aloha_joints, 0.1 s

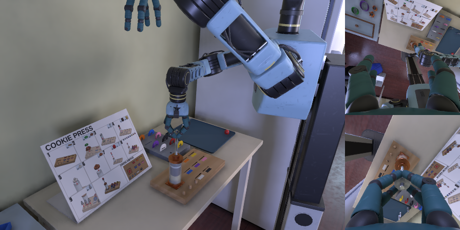R joints 66 6 -83 94 66 -96 69, 382 63 266, 0 0 -100, 96 27 0, 0, tips 19 -6 130, 19 5 131, -19 16 131, -19 -17 131. L joints 136 35 -100 76 -56 115 -44, 449 196 669, 0 0 -100, 0 -100 0, 112, tips 19 66 131, 19 -66 131, -19 -66 131, -19 66 131. Torso joints 888. Base. Camera 119 920 745, 28 -87 -41, -95 -32 2
[2.378, 0.606, -1.739, 1.322, -0.979, 2.011, -0.774, 1.00, 0.019, 0.066, 0.131, 0.019, -0.066, 0.131, -0.019, -0.066, 0.131, -0.019, 0.066, 0.131, 1.156, 0.109, -1.440, 1.632, 1.160, -1.672, 1.206, 0.00, 0.019, -0.006, 0.130, 0.019, 0.005, 0.131, -0.019, 0.016, 0.131, -0.019, -0.017, 0.131, 0.888, 0.000, 0.000, 0.000]

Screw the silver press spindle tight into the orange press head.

[2.378, 0.606, -1.739, 1.323, -0.980, 2.011, -0.774, 1.00, 0.019, 0.066, 0.131, 0.019, -0.066, 0.131, -0.019, -0.066, 0.131, -0.019, 0.066, 0.131, 1.088, 0.097, -1.377, 1.632, 1.091, -1.727, 1.764, 0.00, 0.019, 0.000, 0.127, 0.019, -0.007, 0.124, -0.019, 0.002, 0.126, -0.019, -0.003, 0.125, 0.888, 0.000, 0.000, 0.000]
